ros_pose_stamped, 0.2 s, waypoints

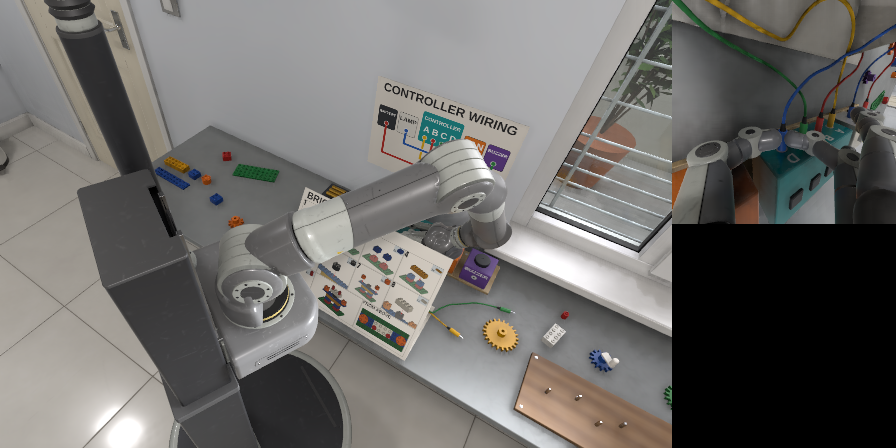R 567 65 43, -27 56 -78, -36 70 62, 2, tips 0 -15 158, 30 95 176, 0 11 161, -30 96 176. Base. Camera -70 -451 992, 39 56 -73, 85 -52 5
pose: {position: {x: 0.5674, y: 0.0655, z: 0.0429}, orientation: {x: 0.221, y: -0.918, z: -0.320, w: 0.071}}
gripper: {position: 0.0024}
thumb: {thumb_x: 0.0000, thumb_y: -0.0152, thumb_z: 0.1582}
index: {index_x: 0.0303, index_y: 0.0955, index_z: 0.1758}
middle: {middle_x: 0.0000, middle_y: 0.0105, middle_z: 0.1606}
ring: {ring_x: -0.0303, ring_y: 0.0959, ring_z: 0.1757}
base: {forward: 0.0000, left: 0.0000, turn_left: 0.000}

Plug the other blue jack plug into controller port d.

pose: {position: {x: 0.5657, y: 0.0641, z: 0.0429}, orientation: {x: 0.220, y: -0.917, z: -0.326, w: 0.073}}
gripper: {position: 0.0053}
thumb: {thumb_x: 0.0000, thumb_y: -0.0177, thumb_z: 0.1583}
index: {index_x: 0.0303, index_y: 0.0951, index_z: 0.1760}
middle: {middle_x: 0.0000, middle_y: 0.0126, middle_z: 0.1607}
ring: {ring_x: -0.0303, ring_y: 0.0956, ring_z: 0.1758}
base: {forward: 0.0000, left: 0.0001, turn_left: 0.000}
